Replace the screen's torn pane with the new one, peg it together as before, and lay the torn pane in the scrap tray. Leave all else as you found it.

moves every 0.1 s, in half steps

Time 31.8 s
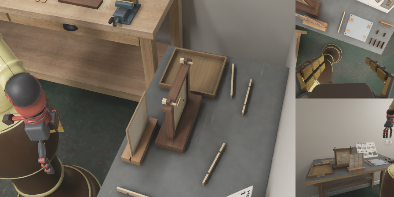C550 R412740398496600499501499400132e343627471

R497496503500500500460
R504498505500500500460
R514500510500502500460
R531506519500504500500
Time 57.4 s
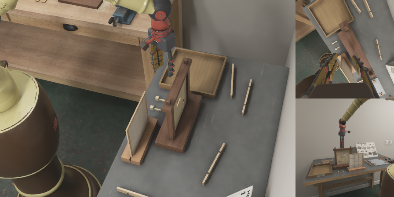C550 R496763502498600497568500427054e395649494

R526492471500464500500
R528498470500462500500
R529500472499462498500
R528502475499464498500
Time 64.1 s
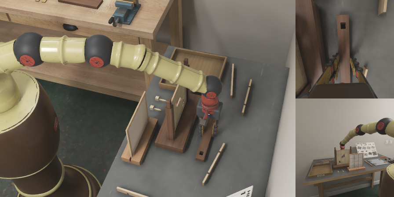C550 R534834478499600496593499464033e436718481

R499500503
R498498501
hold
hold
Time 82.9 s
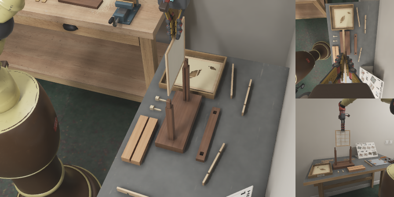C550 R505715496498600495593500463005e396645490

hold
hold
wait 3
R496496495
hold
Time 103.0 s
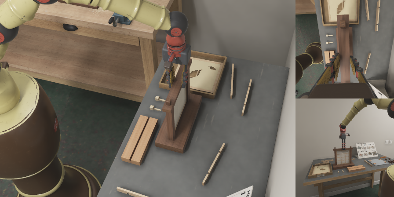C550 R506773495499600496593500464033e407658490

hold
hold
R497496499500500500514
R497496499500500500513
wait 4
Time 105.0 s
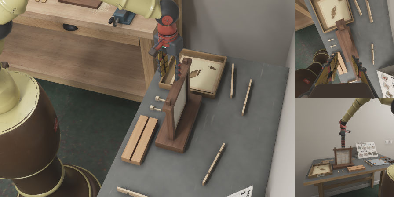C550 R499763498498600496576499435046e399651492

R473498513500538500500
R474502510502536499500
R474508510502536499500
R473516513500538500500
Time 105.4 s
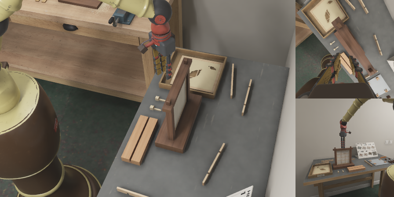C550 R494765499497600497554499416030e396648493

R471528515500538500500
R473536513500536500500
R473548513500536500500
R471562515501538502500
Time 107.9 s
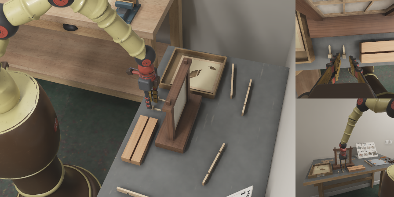C550 R476827509496600501461499408030e413672503

R501530502499498498504
R499526503
R498516501
R498506501502500499500
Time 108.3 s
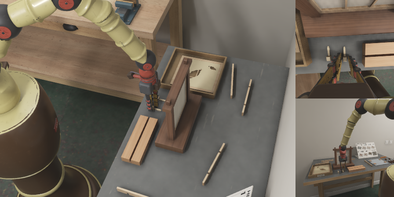C550 R476833510496600500462499407024e416676504

R497504499502500499487
R499502498
hold
hold
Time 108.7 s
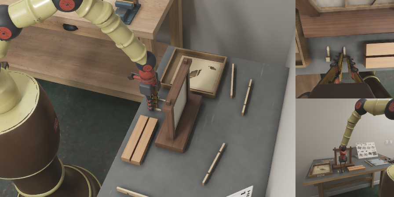C550 R476834510496600501462500407014e416677504

hold
R497484499500500500497
R497470497
R496446487
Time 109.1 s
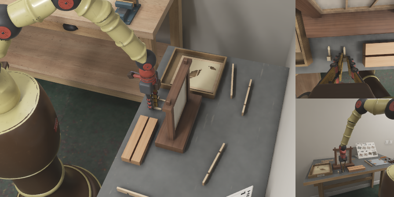C550 R476832510496600501462500407013e415675504

R494428475
R494410462
R494404454
R498402453
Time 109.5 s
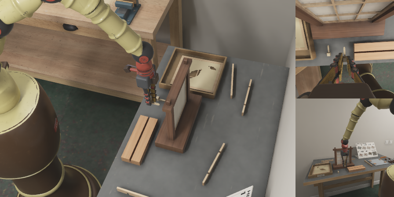C550 R475814503497600501462500407013e406662498

R500404452501498502500
R499406450
R496406449
R500406446
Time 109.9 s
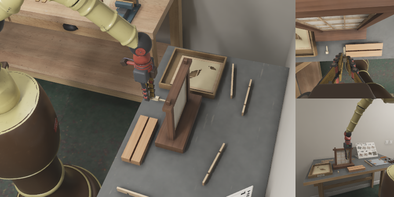C550 R475794493497600502463501407013e396651492

R500408441498498501500
R507410435
R512414431
R520432437
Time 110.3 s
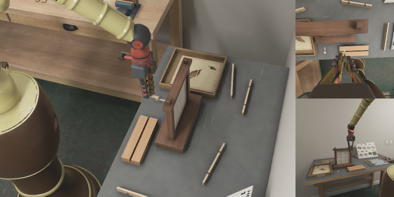C550 R476775480497600502464500407013e388644486

R525454446
R521476460
R514486472
R505492484
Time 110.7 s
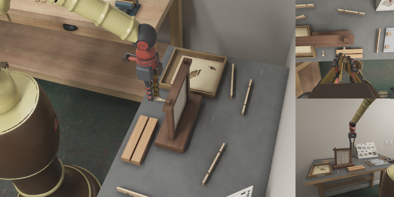C550 R481769470496600501464500407013e388644482

R500494492
R498496494
hold
R499498498
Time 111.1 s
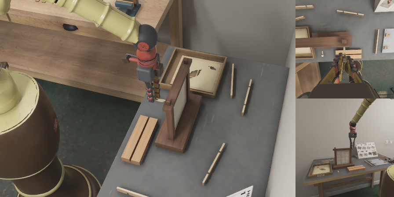C550 R482768469496600501464500407013e389644482

hold
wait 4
R498496501
hold
hold
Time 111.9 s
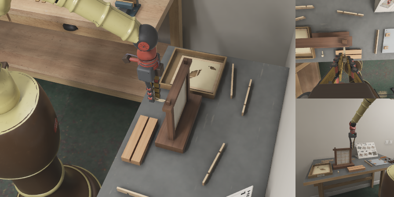C550 R482768469496600501464500407013e389644482

hold
R500498500
R505500496
R509500495
R512498492
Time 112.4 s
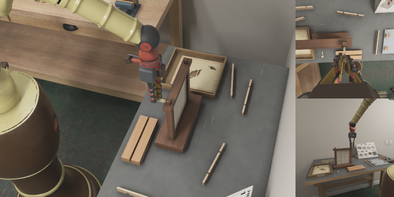C550 R484769469496600501464500407013e390645482

R512498492
R511498494
R511496494
R511496494
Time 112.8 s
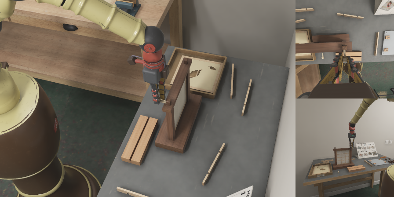C550 R486769467496600501464500407013e392647481

R507496496
hold
R499496498
hold
hold
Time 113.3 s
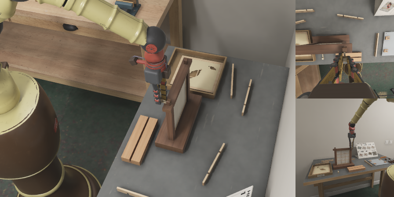C550 R488769467496600501464500407013e393647481

R498498501499500498510
hold
hold
R497496499
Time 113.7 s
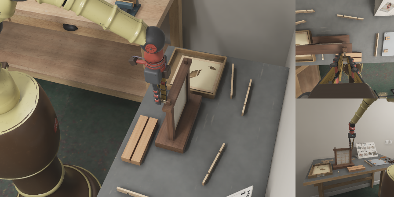C550 R488769467497600501464500407017e393647481

hold
hold
R496496501
R489496504
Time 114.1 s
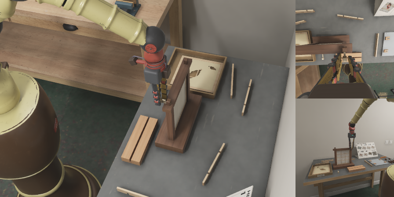C550 R488769467497600501464500407024e393647481

R482494508
R477494514
R478494517
R491496519501500502500
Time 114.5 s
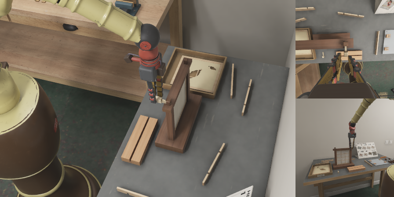C550 R484768470497600501464500407024e390645482

R506496519
R513498508
R516498497
R516496491
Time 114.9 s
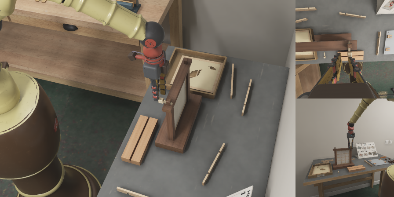C550 R487768472496600501464499407024e392646483

R514494491
R515496493
R513498494
R507498496
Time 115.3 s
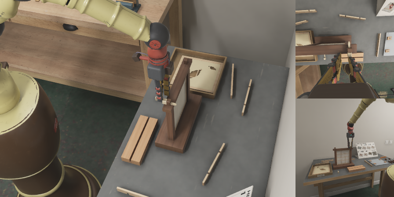C550 R490768470496600501464499407024e395648482

hold
hold
hold
R487496504499500498506
R474496510
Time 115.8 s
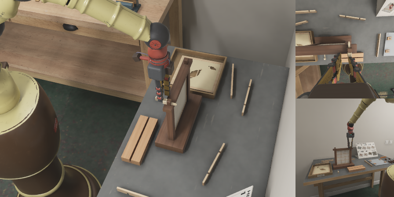C550 R490768471496600501464499407024e394648482

R465504523
R465518534
R470538551
R477558566
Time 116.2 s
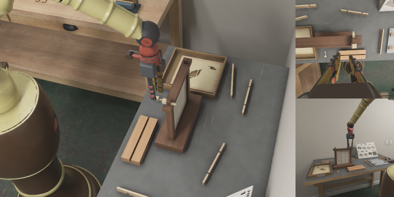C550 R483773478497600501464499407030e391646486

R485568572
R489572571
R493574569
R495576571502498499500
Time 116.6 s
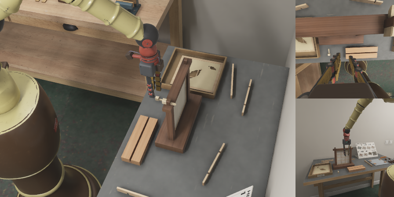C550 R481787492496600500464499407030e397652493

R499578570
R504582566
R506582565
R506578567
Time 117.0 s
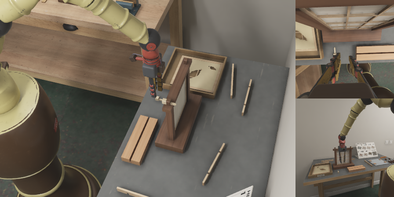C550 R482805508496600500464499407030e407663502

R504570560
R500560548
R500542534
R498526521
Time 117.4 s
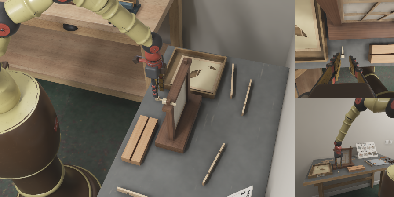C550 R483822521496600500465499406030e413672509

R497512511
R495506506
R497502503
hold
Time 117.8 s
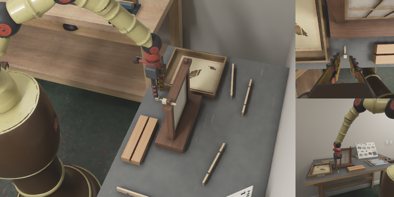C550 R483824523496600501465499407030e413674510

hold
R497496499
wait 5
R499496496
hold
hold
hold
R497506497500502500494
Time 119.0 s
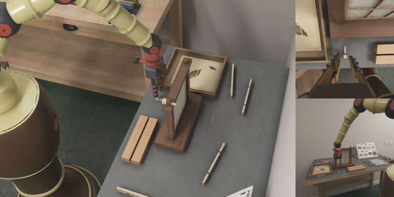C550 R483824523497600501465500407030e413674510

R495516497
R496528495501502502500
R498534494501502502505
R496530495500502500500
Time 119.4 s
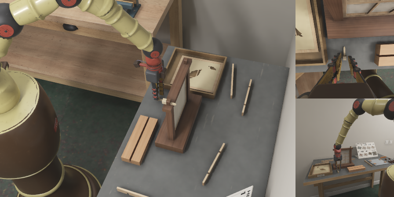C550 R483830523495600501463499407024e416679510

R495518497
R493508498500502500500
R493504498500502500488
R497502499
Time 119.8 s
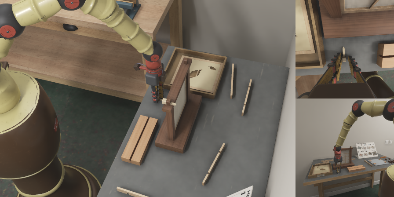C550 R482834522495600501462499408024e417681511

hold
hold
hold
hold
